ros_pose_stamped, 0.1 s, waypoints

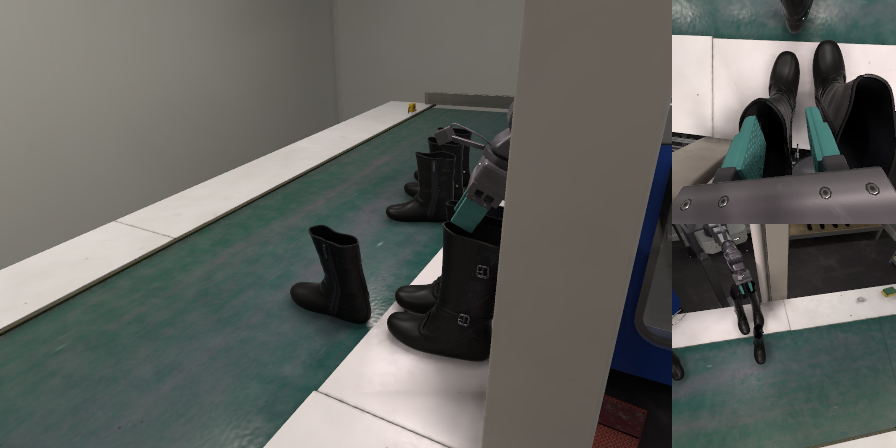R 645 -82 256, 47 -5 -88, -19 -98 -4, 42. Base. Camera 749 682 596, 14 -90 -42, -99 -12 -6
pose: {position: {x: 0.6449, y: -0.0825, z: 0.2555}, orientation: {x: 0.965, y: -0.099, z: 0.242, w: 0.003}}
gripper: {position: 0.0420}
base: {forward: 0.0000, left: 0.0000, turn_left: 0.000}

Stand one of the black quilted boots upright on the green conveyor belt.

pose: {position: {x: 0.6449, y: -0.0825, z: 0.2533}, orientation: {x: 0.965, y: -0.093, z: 0.245, w: 0.007}}
base: {forward: -0.0002, left: -0.0002, turn_left: 0.001}
